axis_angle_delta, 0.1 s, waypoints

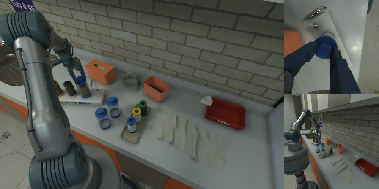R 433 469 208, 0 0 -100, -97 26 0, 40. Base. Camera 49 -263 901, 56 33 -76, 53 -85 1

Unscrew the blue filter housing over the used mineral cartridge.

position: 0.0 -0.9 0.1; rotation: 0.00 0.00 1.00 21.1; gripper: 3.1
base: 0.0 0.0 0.0
